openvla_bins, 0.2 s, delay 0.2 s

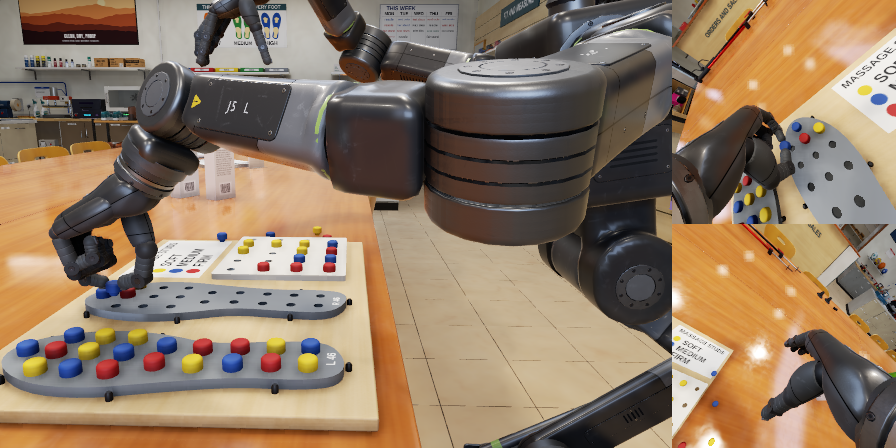R -180 -293 857, 0 97 22, -100 -2 6, 96, tips 15 -12 123, 21 106 124, 4 106 125, -13 107 122, -28 104 102. L -243 75 529, 0 98 22, 99 3 -11, 4, tips 18 -33 106, 19 -60 108, 6 -45 62, -10 -43 56, -22 -42 51. Camera 230, 1 -97 -22

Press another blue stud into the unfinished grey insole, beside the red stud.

128 128 128 128 128 128 255 128 128 128 128 128 128 128 128 128 128 128 128 128 128 128 128 130 129 128 128 128 0 128 128 128 128 128 128 128 128 128 128 128 128 128 128 128
